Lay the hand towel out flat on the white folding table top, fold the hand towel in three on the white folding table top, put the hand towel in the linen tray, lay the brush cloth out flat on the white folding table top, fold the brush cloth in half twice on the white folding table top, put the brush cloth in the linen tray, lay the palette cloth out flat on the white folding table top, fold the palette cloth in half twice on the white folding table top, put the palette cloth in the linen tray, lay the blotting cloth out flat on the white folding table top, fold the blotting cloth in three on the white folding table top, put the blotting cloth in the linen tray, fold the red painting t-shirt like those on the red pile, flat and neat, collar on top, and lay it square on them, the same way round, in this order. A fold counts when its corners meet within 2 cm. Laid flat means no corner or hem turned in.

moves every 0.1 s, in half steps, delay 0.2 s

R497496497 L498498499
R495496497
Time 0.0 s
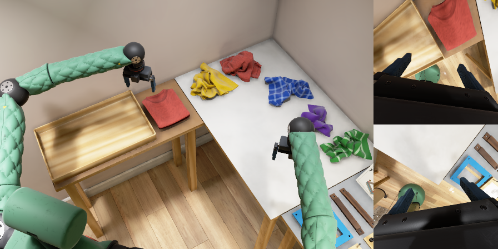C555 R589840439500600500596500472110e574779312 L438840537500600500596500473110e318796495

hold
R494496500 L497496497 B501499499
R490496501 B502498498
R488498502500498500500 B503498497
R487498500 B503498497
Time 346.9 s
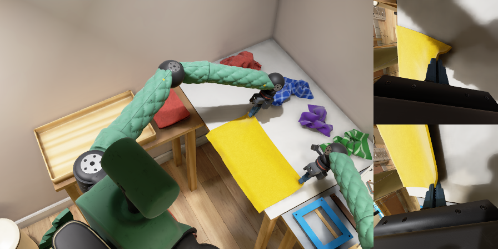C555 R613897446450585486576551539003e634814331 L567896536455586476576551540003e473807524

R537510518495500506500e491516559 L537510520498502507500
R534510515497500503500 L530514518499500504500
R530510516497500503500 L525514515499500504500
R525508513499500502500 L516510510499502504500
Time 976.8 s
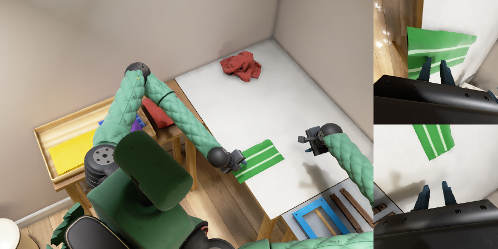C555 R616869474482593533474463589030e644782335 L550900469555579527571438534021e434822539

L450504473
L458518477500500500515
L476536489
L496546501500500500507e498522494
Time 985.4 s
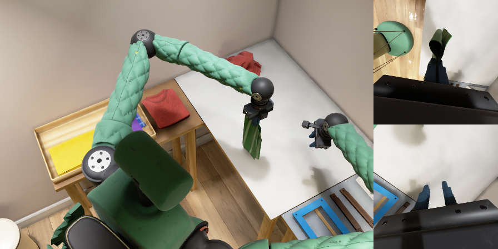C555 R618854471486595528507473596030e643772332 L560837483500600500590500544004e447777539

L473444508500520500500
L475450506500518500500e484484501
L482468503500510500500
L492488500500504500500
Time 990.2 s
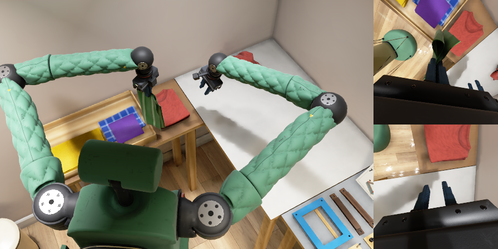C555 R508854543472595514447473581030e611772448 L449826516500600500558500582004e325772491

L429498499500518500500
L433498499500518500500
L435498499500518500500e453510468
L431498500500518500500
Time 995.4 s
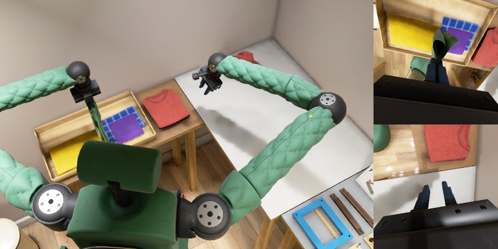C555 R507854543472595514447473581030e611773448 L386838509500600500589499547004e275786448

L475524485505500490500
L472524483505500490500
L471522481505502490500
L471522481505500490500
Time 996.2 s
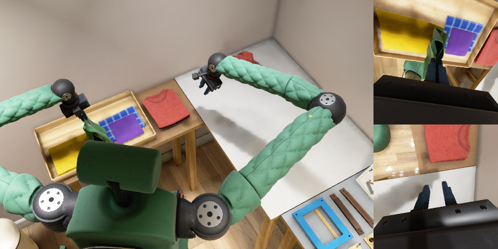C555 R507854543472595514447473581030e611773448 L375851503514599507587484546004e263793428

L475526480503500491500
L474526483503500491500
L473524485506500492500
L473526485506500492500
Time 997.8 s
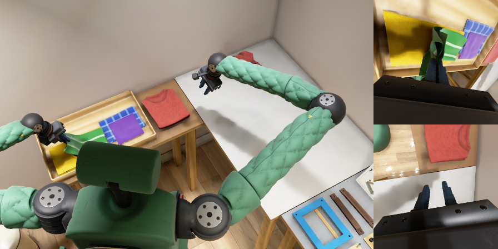C555 R507854543472595514447473581030e611773448 L352876491538590520580457542004e252796386

L475528485504500493500
L475530485504500493500
L475530485505500494500
L475530485505500494500
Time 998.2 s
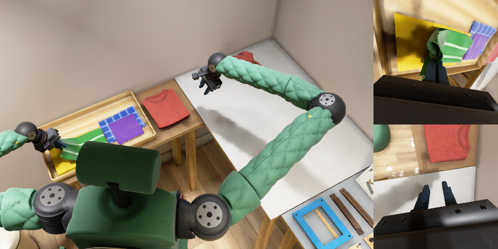C555 R507854543472595514447473581030e611773449 L346883488543587522578452540004e252795379

Re493504511 L475530485503500495500e499506490
L476530484503500495500
L481528487503500495500
L488518489
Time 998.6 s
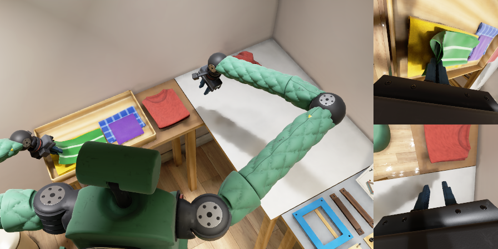C555 R507854543472595514447473581030e611773449 L340890485547585524575447539004e252794374

hold
L501496498
hold
hold
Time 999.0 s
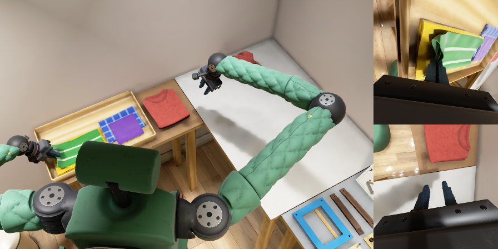C555 R507854543472595514447473581030e611773449 L337894483549584525574445539004e252794372

hold
L501500498500500500514
L499502498500500500511
hold
hold
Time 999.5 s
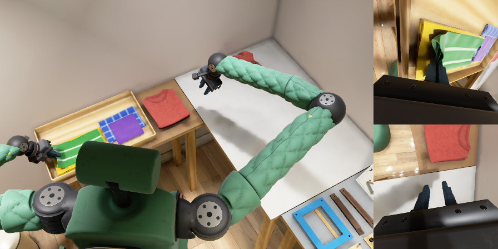C555 R507854543472595514447473581030e611773449 L337895483549584525574445539005e252794372

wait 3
L499496498
L494490495
L489484491
L486480489
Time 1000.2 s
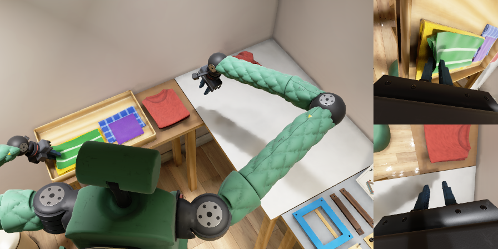C555 R507854543472595514447473581030e611773449 L337895483549584525574445539015e252794372

L486476489
L484470490
L484466490
L485458492
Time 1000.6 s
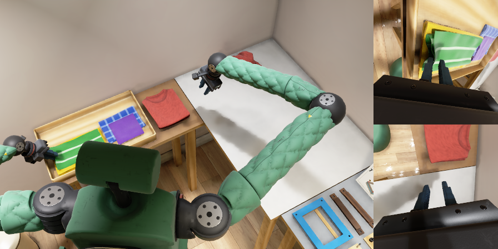C555 R507854543472595514447473581030e611773449 L334892482549584525574445539015e252793367

L488448493
L499436498e499504484
L508432500
L509452502
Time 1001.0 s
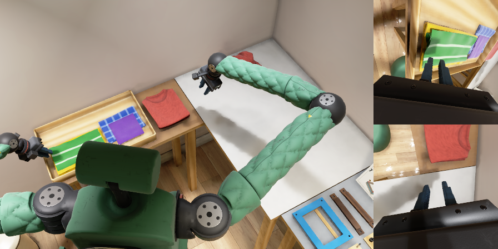C555 R507854543472595514447473581030e611773449 L331883480549584525574445539015e252792360

hold
hold
hold
hold
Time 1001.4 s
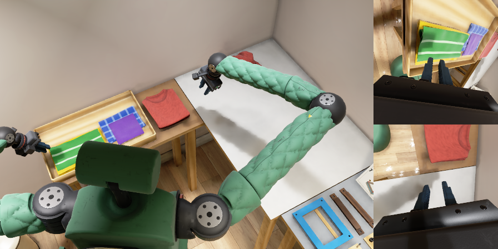C555 R507854543472595514447473581030e611773449 L332874481549584525574445539015e253792358

L501496498
L516482506499498502505
L541460519495496510500
L562442527490494516510
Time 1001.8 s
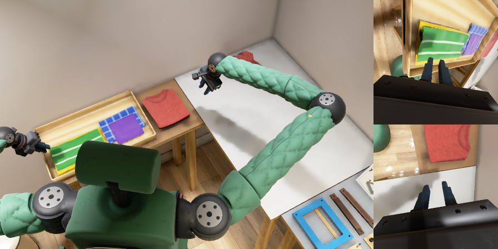C555 R507854543472595514447473581030e611773449 L332874481549584525574445539015e253792357

L567438530488494516500
L567440528488494516504
L567440528488492516500
L569446527489492514500
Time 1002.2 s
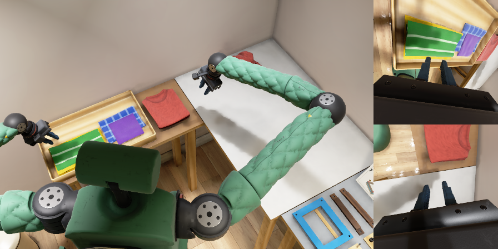C555 R507854544472595513447473581030e611773449 L344863487539590521577456546029e252793370

L578454531493492512500
L585464533495490510504
L589474534497488509500
L587480532498486509500
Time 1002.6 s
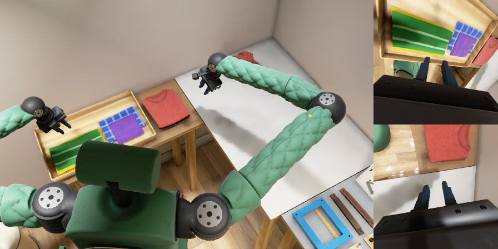C555 R507854543472595514447473581030e611773449 L359853494528594517578467553033e253794393

L586482530498486509500
L587482532498488509504e549498634
L587482532498488509500
L592480535499488511500
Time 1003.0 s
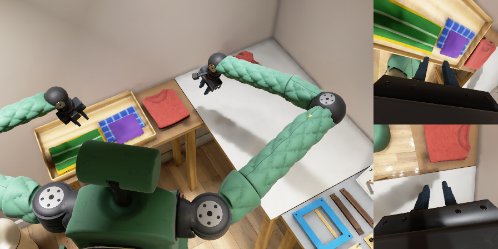C555 R507854544472595513447473581030e611773449 L377850501520596517574474561037e260795419

L592480535498488509500
Re493508511 L589482534498488509503e578488621
L587482532498488509500
L568484523500490508500
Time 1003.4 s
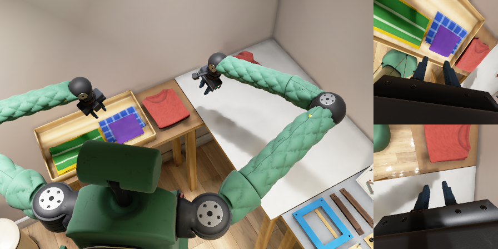C555 R507854544472595513447473581030e611773448 L396846509512598517570480568040e273794445

L534490509
L506494498500498500500
hold
hold
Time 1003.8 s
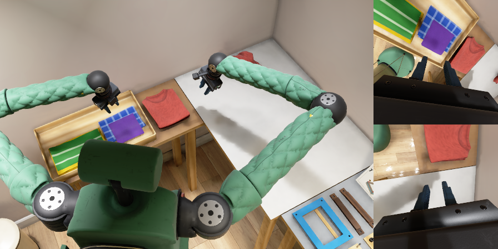C555 R508854544472595513447473581030e611773448 L408844513506598517567483572040e285791462

L500498500 B500500497
B501500489
B502499477
B502498464
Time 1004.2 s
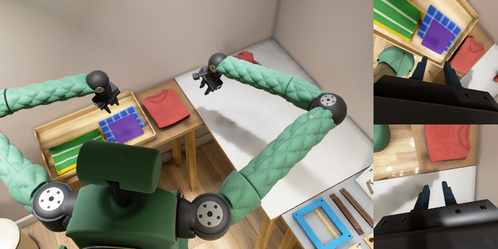C555 R509854543472595514448473581030e612773448 L408844514507598516567483572040e285791462

B503498452
B503497441
B504496432
B504496428
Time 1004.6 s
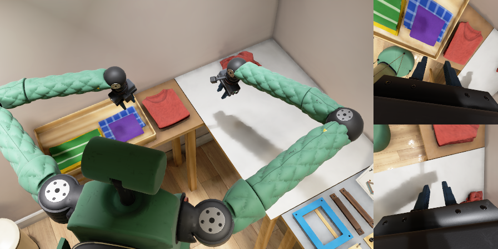C555 R532854535474595517458473587030e621773432 L429844518509598515575483563040e298791479

B505496422
B505496422
B504496424
B504496427
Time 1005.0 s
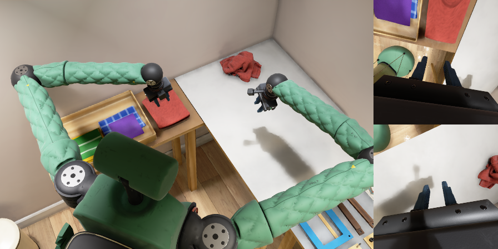C555 R572854514478595522478473594030e636773394 L468844519512598513587483546040e330791509

B504497433
B504497442
B503497449
B502498464
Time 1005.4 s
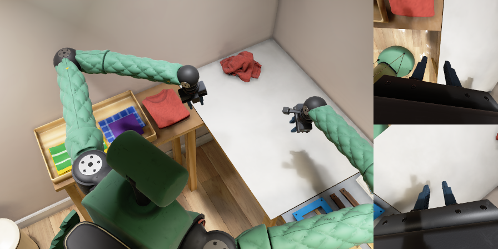C555 R605854486483595526497473596030e643773355 L504844513514598510595483527040e367791531

B501499474
hold
hold
hold
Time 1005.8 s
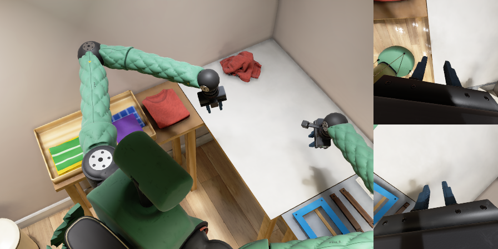C555 R618854470486595528507473596030e643773333 L520844507515598509597483517040e390791540

hold
hold
hold
hold
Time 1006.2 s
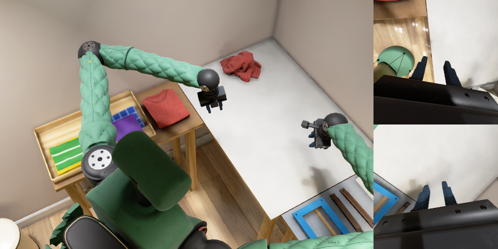C555 R618854471486595528507473596030e643773332 L520844507516598509597483517040e391791540

hold
L510502539504508501505
L521506577509514502504
L529512596511518501500
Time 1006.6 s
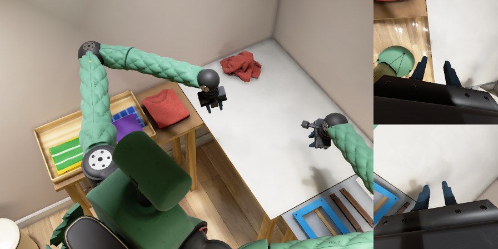C555 R618854471486595528507473596030e643773332 L520844508515598509597483517040e391791540

L531512595513518500500
L531512597513518500500e526502505
L529510598513518500503
L529510598511518501500
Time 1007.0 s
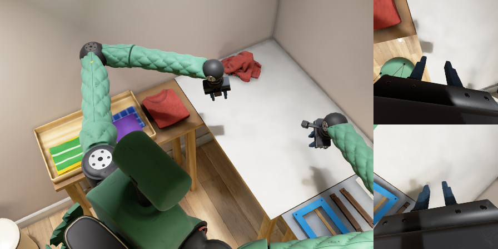C555 R618854471486595528507473596030e643773332 L525847525516598514598483505044e392793540

L527514598511518501505
L529510598513518500500
L531508597513518500500
L531510595513518500500e544502508
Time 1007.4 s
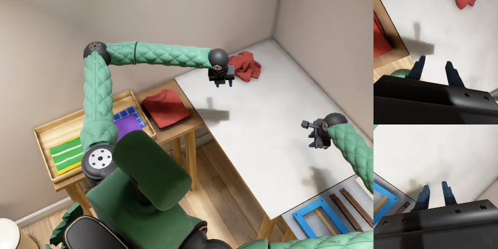C555 R618854471486595528507473596030e643773332 L533850549517597519598485489049e396793541

L528514594511518503504
L528514592511516503500
L527516590511516503503
L532520591510516505500
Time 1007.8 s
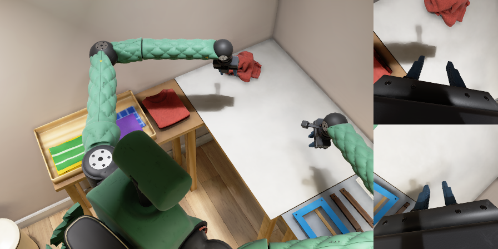C555 R618854471486595528507473596030e643773332 L539853569518595524596488475053e402793542

L533520590510514505500
L535522590510514505500
L532524591510514505504
L534522592510516505500
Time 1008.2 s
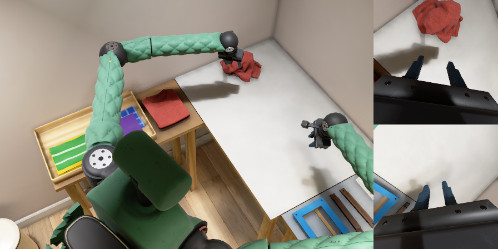C555 R618854471486595528507473596030e643773332 L546858589518594528593493464056e412795543

L532520584509514503500
L521510554507508502500
hold
L498494499
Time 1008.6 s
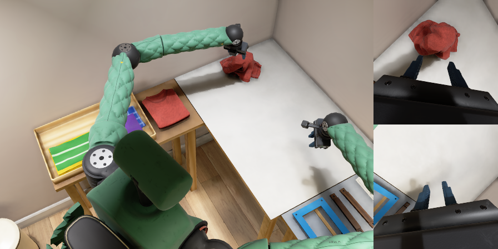C555 R618854471486595528507473596030e643773332 L553864608518593532589499454060e424798543

L495496497502500499500
L500498500502498499504
L507500502499488496500e535504498
L512500507494476493500
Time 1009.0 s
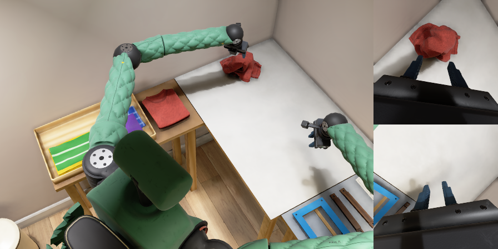C555 R617854471486595528507473596030e643773332 L553863609518593533589499454060e426798543

L515498508493470490500
L515498508493468490500
L513498509493468492500
L512498507493468492500
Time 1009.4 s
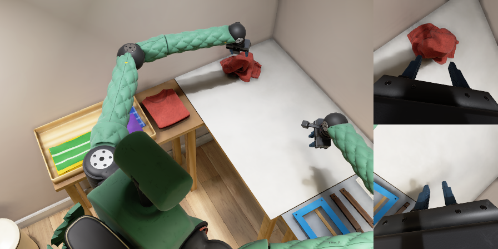C555 R618854471486595528507473596030e643773332 L556864611517593532595493470064e429798543

L511498509493468490500
L513498509493468490500
L514498511493468492500
L513498509493470492504
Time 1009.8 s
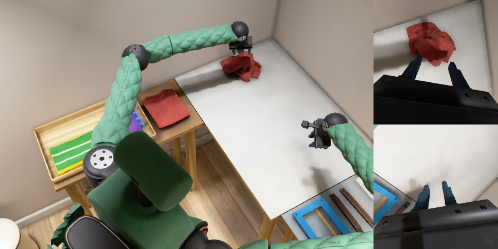C555 R618854471486595528507473596030e643773332 L559864613516594531599485494064e434800542

L513498509493470490500
L511498509493468490500
L511502509493468492500
L511502507493470492500
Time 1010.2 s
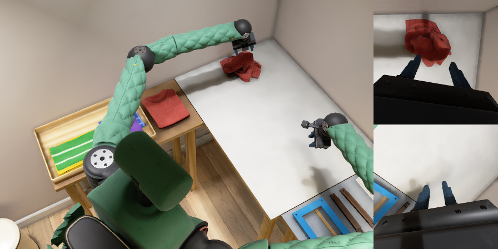C555 R618854471486595528507473596030e643773332 L562865615515595529596479517068e440801541

L512506507493470492500
L509508508494468493500
L507510508494468493503
L507508508494468493500
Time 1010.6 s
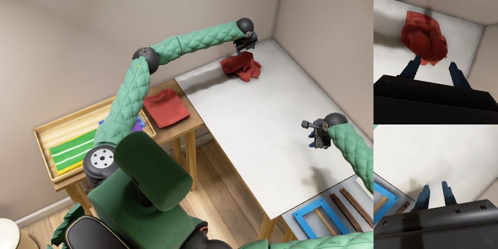C555 R618854471486595528507473596030e643773332 L565866617514595527588475540068e445802540

L506508507494468493500
L508508506493468492497
L511510507493468492500
L509510508494468493500
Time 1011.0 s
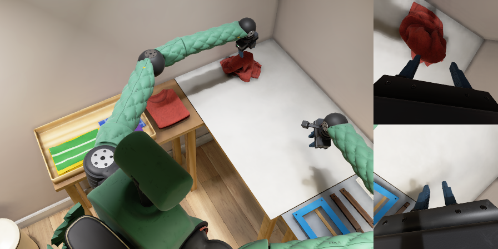C555 R618854471486595528507473596030e643773332 L567869619512596525575474561071e450804539

L508510506494468493500
L508510506494470493500
L507514508494472493500
L506520507494476495500
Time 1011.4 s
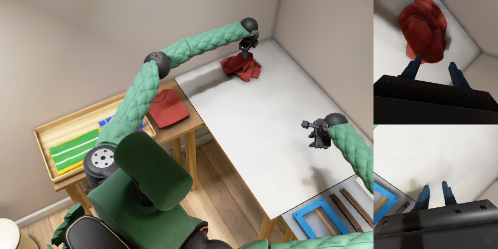C555 R618854471486595528507473596030e643773332 L569872621512597523557474578066e456806537

L504526507497486497500
L504528505
L502532506
L501536504
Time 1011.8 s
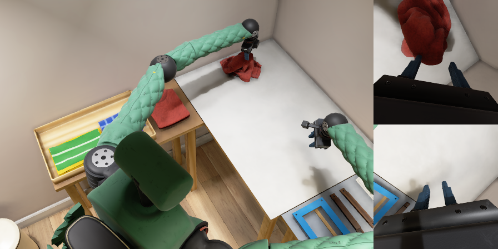C555 R618854471486595528507473596030e643773332 L571877624511597521545476586066e462809535

L499534504
L501530504
L498518501
hold
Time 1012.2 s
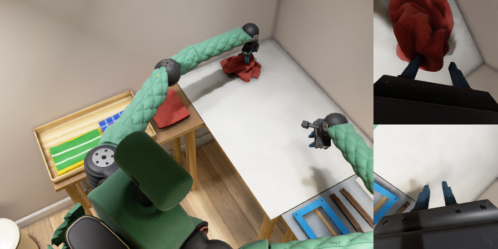C555 R618854471486595528507473596030e643773332 L572885625511597521545476586066e467813533

hold
hold
hold
L496502499500500500491
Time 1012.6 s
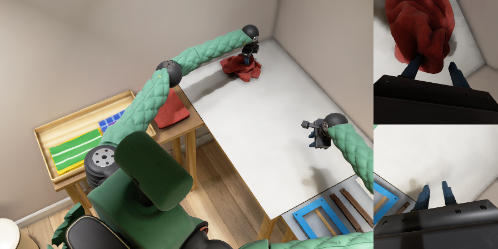C555 R618854471486595528507473596030e643773332 L572887625511597522545476586066e468814532

L496510501500500500482
L498512499
L499510496502500499488
L497510497
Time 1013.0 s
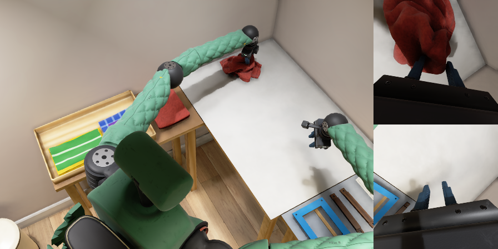C555 R618854471486595528507473596030e643773332 L572889626511597521545476586048e469815532

L497510497
L497504497
hold
hold
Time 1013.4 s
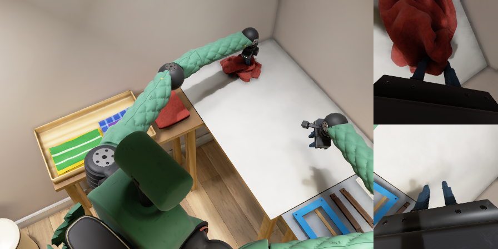C555 R618854471486595528507473596030e643773332 L573892626511597522545475586038e470816531

L495496497500500500490
hold
hold
hold
L494494495500498500490
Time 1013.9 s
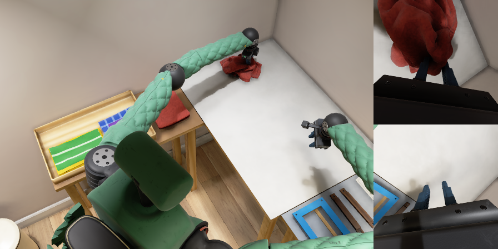C555 R618854471486595528507473596030e643773332 L573892626511597522545475586028e471817531

hold
hold
hold
L495496497500500500491
